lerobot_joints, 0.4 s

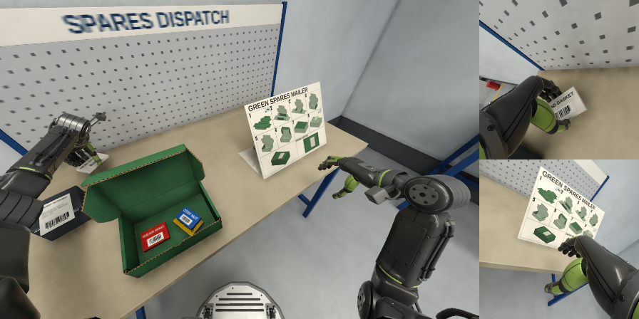R joints 11 19 27 135 49 -99 -3, 411 -282 125, 25 21 -94, 93 21 30, 79, tips 15 0 125, 21 94 125, 4 94 125, -13 95 122, -28 96 107. L joints 65 51 -51 50 31 -81 71, 567 612 55, 1 0 -100, -23 -97 0, 52, tips 14 -11 124, 21 -78 125, 4 -78 125, -13 -78 122, -27 -73 109. Torso joints 438. Base. Head 0 45. Camera 104 2 530, 70 0 -71, 0 -100 0
{"right_j1.pos": 10.7, "right_j2.pos": 18.9, "right_j3.pos": 26.7, "right_j4.pos": 135.2, "right_j5.pos": 48.9, "right_j6.pos": -99.4, "right_j7.pos": -3.4, "right_grip.pos": 83, "right_thumb_x.pos": 15.2, "right_thumb_y.pos": -0.2, "right_thumb_z.pos": 124.7, "right_index_x.pos": 20.6, "right_index_y.pos": 94.0, "right_index_z.pos": 125.1, "right_middle_x.pos": 4.3, "right_middle_y.pos": 94.5, "right_middle_z.pos": 125.4, "right_ring_x.pos": -12.9, "right_ring_y.pos": 95.4, "right_ring_z.pos": 121.7, "right_little_x.pos": -28.0, "right_little_y.pos": 96.1, "right_little_z.pos": 106.6, "left_j1.pos": 65.3, "left_j2.pos": 51.1, "left_j3.pos": -51.3, "left_j4.pos": 49.7, "left_j5.pos": 31.4, "left_j6.pos": -80.6, "left_j7.pos": 71.1, "left_grip.pos": 54, "left_thumb_x.pos": 13.6, "left_thumb_y.pos": -10.9, "left_thumb_z.pos": 124.2, "left_index_x.pos": 21.4, "left_index_y.pos": -77.6, "left_index_z.pos": 125.4, "left_middle_x.pos": 4.3, "left_middle_y.pos": -78.1, "left_middle_z.pos": 125.3, "left_ring_x.pos": -12.7, "left_ring_y.pos": -78.5, "left_ring_z.pos": 121.7, "left_little_x.pos": -27.3, "left_little_y.pos": -73.2, "left_little_z.pos": 109.2, "t1.pos": 438.3, "forward.pos": 0.0, "left.pos": 0.0, "turn_left.pos": 0.0, "pan.pos": -0.1, "tilt.pos": 45.1}

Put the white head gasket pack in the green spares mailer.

{"right_j1.pos": 10.7, "right_j2.pos": 18.9, "right_j3.pos": 26.7, "right_j4.pos": 135.2, "right_j5.pos": 48.9, "right_j6.pos": -99.3, "right_j7.pos": -3.4, "right_grip.pos": 83, "right_thumb_x.pos": 15.4, "right_thumb_y.pos": -0.4, "right_thumb_z.pos": 124.5, "right_index_x.pos": 20.6, "right_index_y.pos": 94.1, "right_index_z.pos": 125.0, "right_middle_x.pos": 4.3, "right_middle_y.pos": 94.7, "right_middle_z.pos": 125.4, "right_ring_x.pos": -12.9, "right_ring_y.pos": 96.0, "right_ring_z.pos": 121.7, "right_little_x.pos": -28.0, "right_little_y.pos": 96.0, "right_little_z.pos": 106.7, "left_j1.pos": 63.1, "left_j2.pos": 54.3, "left_j3.pos": -49.9, "left_j4.pos": 70.7, "left_j5.pos": 34.5, "left_j6.pos": -87.6, "left_j7.pos": 68.1, "left_grip.pos": 37, "left_thumb_x.pos": 18.1, "left_thumb_y.pos": -57.7, "left_thumb_z.pos": 110.1, "left_index_x.pos": 20.3, "left_index_y.pos": -51.8, "left_index_z.pos": 119.4, "left_middle_x.pos": 4.4, "left_middle_y.pos": -64.1, "left_middle_z.pos": 122.2, "left_ring_x.pos": -11.8, "left_ring_y.pos": -72.5, "left_ring_z.pos": 120.7, "left_little_x.pos": -27.3, "left_little_y.pos": -73.0, "left_little_z.pos": 109.2, "t1.pos": 438.3, "forward.pos": 0.1, "left.pos": 0.0, "turn_left.pos": 0.0, "pan.pos": -0.1, "tilt.pos": 45.1}
